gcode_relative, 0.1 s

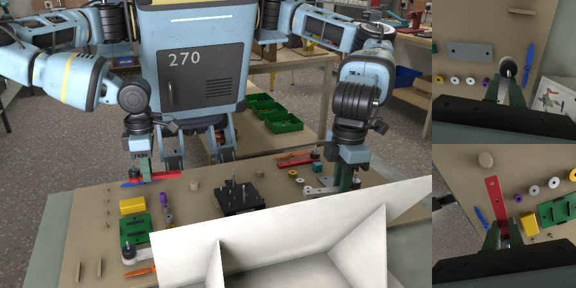R 359 -211 70, 1 0 -100, 99 -14 1, 19. L 561 206 69, 0 0 -100, 99 -14 0, 19. Base. Camera 1126 -220 525, -87 21 -45, 26 96 -4

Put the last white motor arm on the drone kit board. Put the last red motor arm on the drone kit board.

T1 G91 G1 X-1.0 Y-5.2 Z-14.0 A0.0 B0.1 C1.8 S8.8
T2 G91 G1 X1.1 Y6.5 Z-13.5 A-0.3 B-0.3 C1.6 S8.8
